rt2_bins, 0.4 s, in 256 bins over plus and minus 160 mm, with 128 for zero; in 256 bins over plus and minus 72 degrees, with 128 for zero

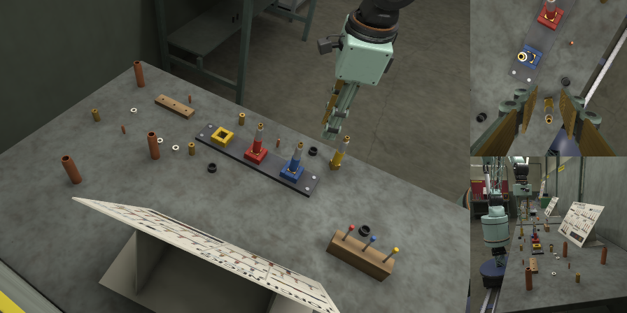R 169 -682 162, 1 -2 -100, -100 -8 0, 40. Base. Camera 789 -774 699, -63 -14 -76, -28 96 6

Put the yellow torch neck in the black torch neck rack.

0 122 162 123 127 128 128 195 128 128 128
